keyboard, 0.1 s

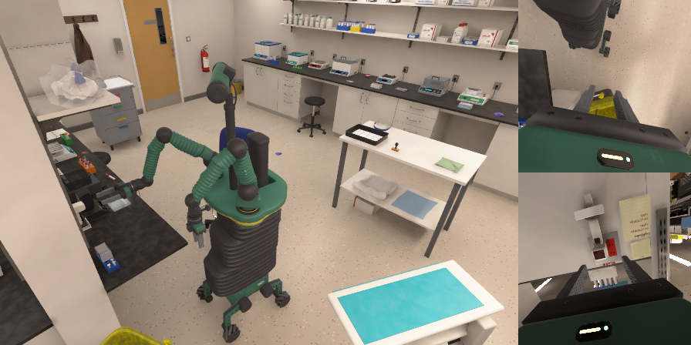R -857 999 1305, -74 0 -67, 67 0 -74, 76. L -297 1098 1078, 0 100 0, 58 0 -81, 42. Base. Camera 1261, 0 54 84, 100 0 0

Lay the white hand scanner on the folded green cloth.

R> a2 f1 w2 q1
